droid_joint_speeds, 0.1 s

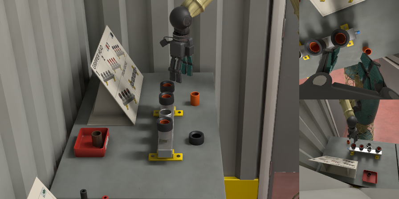R joints 167 22 1 113 -26 -56 68, 633 -348 1035, 1 1 -100, -84 -54 -2, 62. Torso joints 494. Camera 1277 1266 1918, -26 -83 -50, -94 32 -4

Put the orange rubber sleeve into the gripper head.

[-0.01, -0.50, -0.47, 0.08, 0.71, 0.22, -0.59, 0.45, -0.002]
